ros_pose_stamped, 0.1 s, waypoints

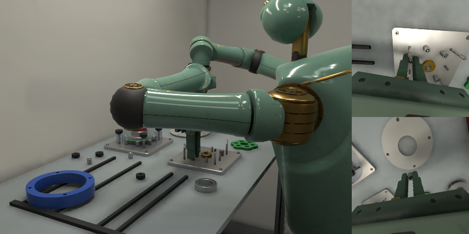R 508 -171 918, 0 0 -100, -34 -94 0, 12. L 412 95 852, 0 0 -100, -17 -99 0, 12. Base. Camera 5 981 1195, 45 -86 -24, -89 -46 0
right_pose: {position: {x: 0.5084, y: -0.1713, z: 0.9183}, orientation: {x: 0.985, y: -0.174, z: -0.001, w: 0.001}}
right_gripper: {position: 0.0120}
left_pose: {position: {x: 0.4123, y: 0.0950, z: 0.8518}, orientation: {x: 0.996, y: -0.086, z: 0.001, w: 0.000}}
left_gripper: {position: 0.0118}
base: {forward: 0.0000, left: 0.0000, turn_left: 0.000}

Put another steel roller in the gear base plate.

right_pose: {position: {x: 0.5089, y: -0.1707, z: 0.9181}, orientation: {x: 0.984, y: -0.176, z: -0.001, w: 0.002}}
right_gripper: {position: 0.0000}
left_pose: {position: {x: 0.4124, y: 0.0958, z: 0.8493}, orientation: {x: 0.996, y: -0.086, z: 0.000, w: -0.003}}
left_gripper: {position: 0.0000}
base: {forward: 0.0002, left: 0.0000, turn_left: 0.000}
